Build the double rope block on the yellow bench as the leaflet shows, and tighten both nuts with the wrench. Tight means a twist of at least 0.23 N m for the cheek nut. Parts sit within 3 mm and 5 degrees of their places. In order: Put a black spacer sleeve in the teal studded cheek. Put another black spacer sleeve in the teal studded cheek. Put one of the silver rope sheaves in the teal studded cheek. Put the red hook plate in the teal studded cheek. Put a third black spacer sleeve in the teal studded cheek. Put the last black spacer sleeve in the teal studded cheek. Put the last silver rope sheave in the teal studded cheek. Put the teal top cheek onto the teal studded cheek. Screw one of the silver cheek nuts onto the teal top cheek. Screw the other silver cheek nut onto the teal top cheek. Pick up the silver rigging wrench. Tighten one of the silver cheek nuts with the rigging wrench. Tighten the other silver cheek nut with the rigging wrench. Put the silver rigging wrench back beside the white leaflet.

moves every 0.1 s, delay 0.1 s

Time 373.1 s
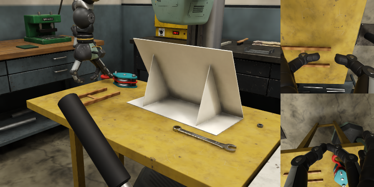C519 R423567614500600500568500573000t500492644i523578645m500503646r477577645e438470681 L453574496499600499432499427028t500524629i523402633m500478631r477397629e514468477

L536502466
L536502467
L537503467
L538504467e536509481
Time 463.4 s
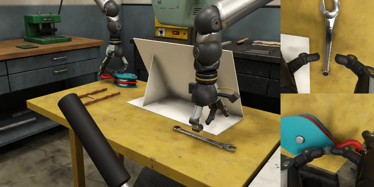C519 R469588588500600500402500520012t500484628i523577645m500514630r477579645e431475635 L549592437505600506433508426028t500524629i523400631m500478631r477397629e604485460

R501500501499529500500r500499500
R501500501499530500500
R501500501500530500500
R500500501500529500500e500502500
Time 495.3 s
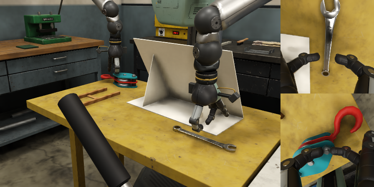C519 R469589588499600499478500598012t500483629i523583643m500513630r477578645e430481638 L549592437505600506433508426028t500524629i523400631m500478631r477397629e604485460

hold
R501500500500508500500
R501500500500516500500
R500500500499519500500
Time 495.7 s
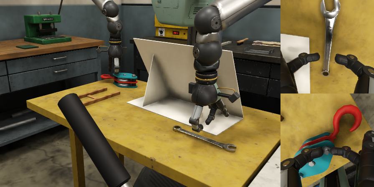C519 R470589588500600500484500599012t500483629i523583643m500513630r477578645e430481638 L549592437505600506433508426028t500524629i523400631m500478631r477397629e604485460

R500500500499518500500e500500500
R500500500500515500500
R500500500500511500500
R500500500500506500500
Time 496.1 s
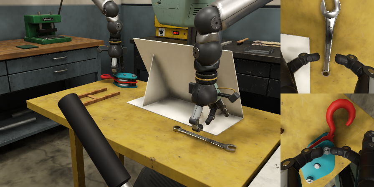C519 R470589588500600499510501599012t500483629i523583643m500513630r477578645e430482639 L549592437506600506433508426028t500524629i523400631m500478631r477397629e604486460

hold
hold
R500500500500508500500
R501500499500516500500
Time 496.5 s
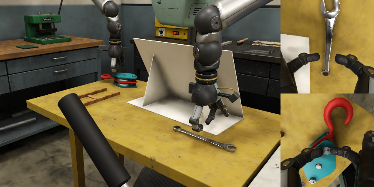C519 R470589588500600500515500599012t500483629i523583643m500513630r477578645e430482639 L549592437505600506433508426028t500524629i523400631m500478631r477397629e604486460

R500500500500519500500
R500500500499518500500
R500500500499515500500
R500500499500511500500
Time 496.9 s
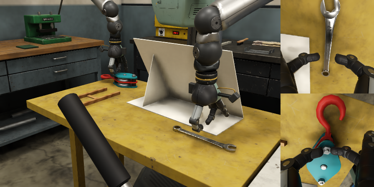C519 R470589588500600499540501592012t500483629i523583643m500513630r477578645e430483640 L549592437505600506433508426028t500524629i523400631m500478631r477397629e604486460

R499500499500506500500
hold
R499500500500501501500
hold
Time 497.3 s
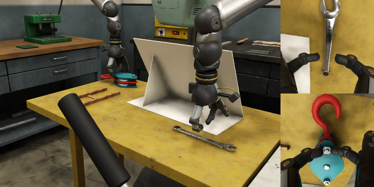C519 R470589588500600499549500587013t500483629i523583643m500514630r477578645e430484640 L549592437505600506433508426028t500524629i523400631m500478631r477397629e604486460

hold
Ri500504497m500493496
Rt500501500i500502499m500498499
Rt500499500i500501500m500501500
hold
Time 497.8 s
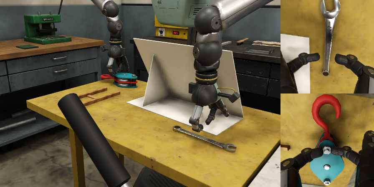C519 R470589588499600500549501587013t500483629i523583644m500514631r477578645e430484639 L549592437505600506433508426028t500524629i523400631m500478631r477397629e604486460

Rt500498500
Rt500498500m500501500
Rt500496500i500503498m500503500r500504498
R501500501t500493500i500508495m500507500r500511495
Rt500494500i500513491m500508500r500514492
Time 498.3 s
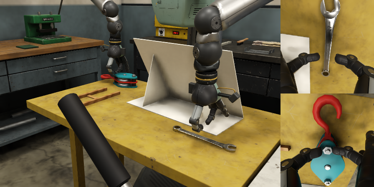C519 R470589588499600500549501587019t500480629i523585642m500518631r477580644e430484639 L549592437505600506433508426028t500524629i523400631m500478631r477397629e604486460

Ri500513491m500505500r500514492
Ri500509492r500513491
Ri500505496r500510492
Ri500505495m500499500r500507494
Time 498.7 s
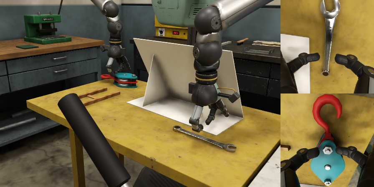C519 R470589588499600500549501587030t500476629i523598633m500524631r477597634e430484639 L549592437505600506433508426028t500524629i523400631m500478631r477397629e604486460

hold
Ri500502498r500503498
hold
Ri500502498
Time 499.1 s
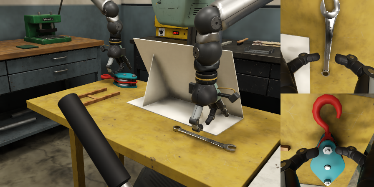C519 R470589588499600500549501587030t500475629i523599632m500523631r477603629e430484639 L549592437505600506433508426028t500524629i523400631m500478631r477397629e604486460

Ri500504496 Le494492498
R500496501
R500493501i500503498
R500489502500500499500
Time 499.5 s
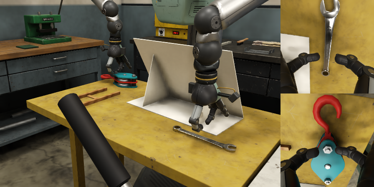C519 R470588588499600500549501587030t500475629i523599632m500523631r477603629e430483639 L549592437506600506433508426028t500524629i523400631m500478631r477397629e603484460

R498486503499500498500i500504496
R495487505498501497500i500502498
R492488507497502495500
R490490508497502494500
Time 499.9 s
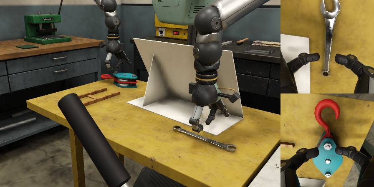C519 R468583589503600498550500587030t500475629i523602629m500523631r477603629e430479644 L549592437505600506433508426028t500524629i523400631m500478631r477397629e603484460

R489491509496502494500
R489491509496502494500
R490492509496502494500
R492494507497502495500
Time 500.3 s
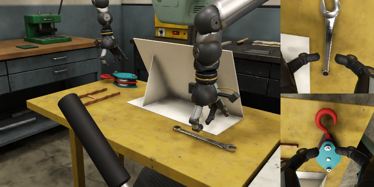C519 R463579592512599492553500585030t500475629i523602629m500523631r477603629e431478659 L549592437505600506433508426028t500524629i523400631m500478631r477397629e603484460

R493496505498502496500
R496498503
hold
R501499501499500500500
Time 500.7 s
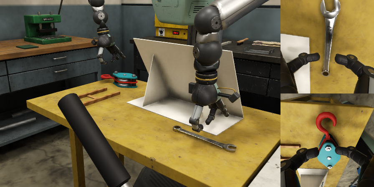C519 R461577594517598489555500584030t500475629i523602629m500523631r477603629e432478667 L549592437505600506433508426028t500524629i523400631m500478631r477397629e603484460

hold
hold
Rm500501500
Rt500495506i500496503m500506506r500496503
Rt500481515i500487510m500522515r500489509
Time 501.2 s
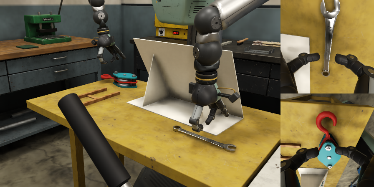C519 R461577594517598489555501584030t500475629i523602629m500523631r477603629e433478668 L549592437505600506433508426028t500524629i523400631m500478631r477397629e603484460

Rt500462517i500478514m500539516r500478514
Rt500460512i500476514m500543509r500476514
Rt500468504i500482509m500530502r500481510
Rr500490504
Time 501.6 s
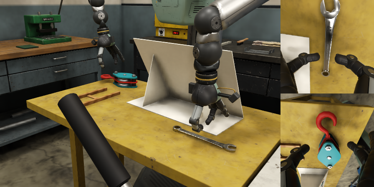C519 R461577593517598489555501584095t500445647i523583642m500558648r477584642e433478668 L549592437505600506433508426028t500524629i523400631m500478631r477397629e603484460

Rt500490498m500506499
Rm500502500
R500500501t500499499i500497501m500498500r500498500
R498501503499500498500t500504499i500494500m500494500r500495500 L500500502
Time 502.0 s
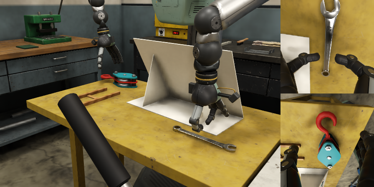C519 R461577594517598489555500584126t500426646i523574646m500574647r477574647e433478668 L549592437505600506433508426028t500524629i523400631m500478631r477397629e603484460

R495502505497500496500t500508499i500491500m500491500r500492500 L500502502
R492503508495500493500t500510500i500489500m500490500r500490500 L501505502
R490503509494500491500t500510500i500489500m500490500r500490500 L501506503
R489504509493500490500t500508500i500489500m500489500r500489500 L501507503
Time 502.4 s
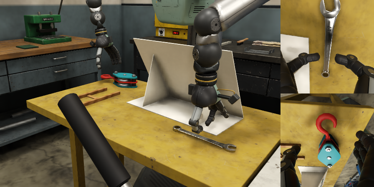C519 R459578595523596485555500584114t500433645i523565647m500565647r477565647e434479673 L549594437506600506433508426028t500524629i523400631m500478631r477397629e602484460

R489504508493500490500t500506500i500489500m500489500r500489500 L501507502
R489503508494500490500t500506500i500489500m500489500r500489500 L501507502500499499500
R489503508494501490500t500506500i500489500m500489500r500489500 L500507501
R489504509493501490500t500507499i500495500m500496500r500496500 L501507501500500500500
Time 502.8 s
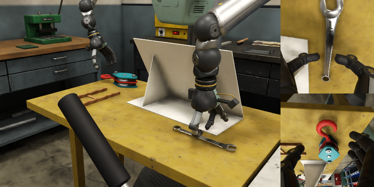C519 R454580598537590476555500584093t500441646i523552647m500552647r477552647e438482682 L549597438506600506434509426028t500524629i523400631m500478631r477397629e601484459

R490504509493500490500t500508499i500495500m500496500r500495500 L501506501
R491505509493500490500t500509499i500498500m500497500 L501505501
R491507508494500491500t500499500m500498500r500498500 L501504501
R495511505495500493500t500503501i500496500m500496500r500496500 L501504500
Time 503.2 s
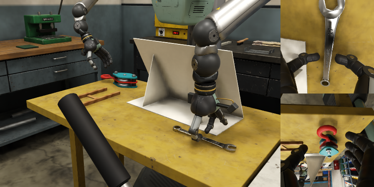C519 R450582601550580467555500583079t500449645i523545647m500546647r477546647e440485686 L549600438506600506434509426028t500524629i523400631m500478631r477397629e599485458

R500513502496500495500t500501500i500499500m500499500r500499500 L501503500
R503512500498500497500t500506500 L501502501
R504509499t500504500i500499500m500499500r500499500 L501501501
R504507499t500501500i500501500m500501500r500501500
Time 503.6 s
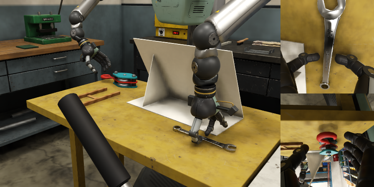C519 R449587602557573463555500583074t500451645i523543647m500543647r477544647e439489684 L550602437506600506434509426028t500524629i523400631m500478631r477397629e598485458

R503505500m500500499r500500499
Rt500501500m500501500r500501500e498498497
hold
R500499500
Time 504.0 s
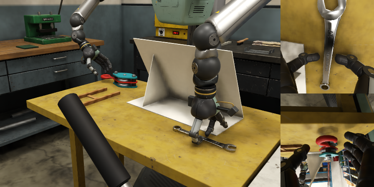C519 R450589602557573463555500583073t500453645i523544647m500544647r477544646e439490683 L550602437506600506434509426028t500524629i523400631m500478631r477397629e598485458

hold
Rr500499500
L500500501
hold
L500500501
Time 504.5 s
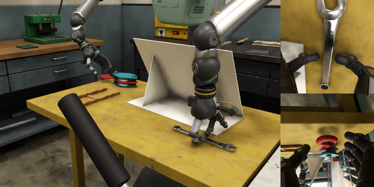C519 R450589601557573463555500583073t500454645i523544647m500544647r477544647e439490683 L550602437506600506434509426028t500524629i523400631m500478631r477397629e598485458

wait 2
Lt500499500i500498498m500502500
Lt500496500m500505500
Lm500505500
Lt500496500m500505500
Lt500497500m500505500
